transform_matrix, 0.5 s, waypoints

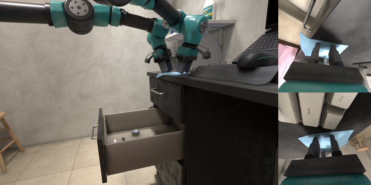R 853 -117 382, -2 33 -94, -100 -6 0, 32. L 850 -21 382, 3 -36 -93, 100 7 0, 29. Camera 273 -581 428, 56 80 -20, 81 -58 -6
right matrix: 0.061 -0.998 -0.019 0.853 -0.943 -0.063 0.327 -0.117 -0.328 -0.002 -0.945 0.382; gripper: 0.032
left matrix: -0.066 0.997 0.028 0.850 0.928 0.072 -0.365 -0.021 -0.366 0.002 -0.931 0.382; gripper: 0.029

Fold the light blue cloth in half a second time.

right matrix: 0.069 -0.997 -0.020 0.853 -0.943 -0.071 0.325 -0.116 -0.326 -0.003 -0.945 0.379; gripper: 0.009
left matrix: -0.069 0.997 0.021 0.849 0.929 0.072 -0.364 -0.021 -0.365 -0.005 -0.931 0.377; gripper: 0.006
